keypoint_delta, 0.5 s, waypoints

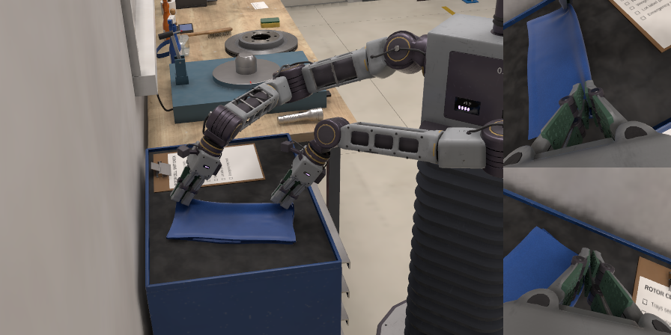R -235 942 1496, -55 82 -16, -25 2 97, 4. L 31 942 1466, -56 83 6, 10 0 99, 6. Camera 993, -3 50 87, 100 5 0

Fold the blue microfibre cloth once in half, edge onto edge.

R501509513501502507503502498 L502510514500500505499500496
